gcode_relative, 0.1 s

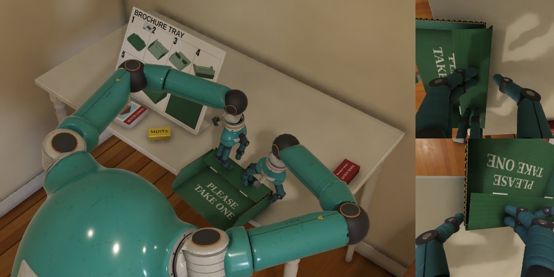R 496 -91 61, 1 30 -95, -4 95 30, 72, tips 0 -46 145, 12 44 147, -12 44 146. L 529 38 73, 0 0 -100, 99 -14 0, 28, tips 0 23 145, 12 -21 145, -12 -21 145. Base. Camera -446 -685 1369, 54 46 -70, 64 -77 0

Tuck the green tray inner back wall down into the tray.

T1 G91 G1 X0.0 Y0.0 Z0.0 A0.0 B0.0 C0.0 S57.0
T2 G91 G1 X-2.3 Y-0.1 Z-7.5 A0.0 B0.1 C-0.2 S31.7
